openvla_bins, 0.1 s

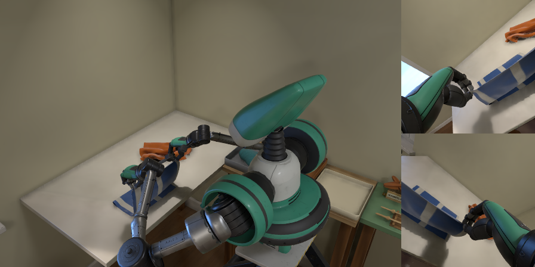R -111 113 1562, -16 78 61, -80 -47 38, 0, tips 16 44 122, 23 55 124, 6 55 124, -10 43 56, -22 42 51. L -261 209 1402, -15 77 62, 73 51 -46, 0, tips 15 -43 122, 23 -56 124, 6 -54 123, -10 -43 56, -22 -42 51. Base. Camera 1072, 0 -86 -51

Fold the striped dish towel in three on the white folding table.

128 131 129 127 129 127 0 128 128 128 128 128 128 128 128 128 128 128 128 128 128 128 128 130 129 127 128 128 0 128 128 128 128 128 128 128 128 128 128 128 128 128 128 128 128 128 128
